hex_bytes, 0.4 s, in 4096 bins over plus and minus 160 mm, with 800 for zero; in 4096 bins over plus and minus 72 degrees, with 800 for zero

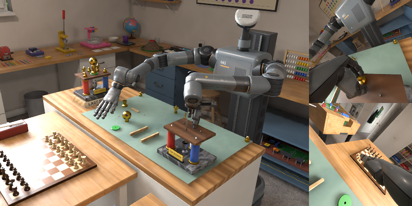R -207 679 1379, 0 100 0, -54 0 -84, 29, tips 59 103 74, 33 143 96, 6 153 101, -22 144 97. L 205 624 1187, 1 100 2, -21 2 -98, 30, tips 17 -24 123, 26 -70 125, 6 -70 125, -13 -40 66. Base. Camera 799, 1 40 91, 100 -2 0

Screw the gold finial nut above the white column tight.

800800800800800800B518008008008008008008008008008008008008038087F87FD7E436CAF5800800800800800800800800800800800800800800800
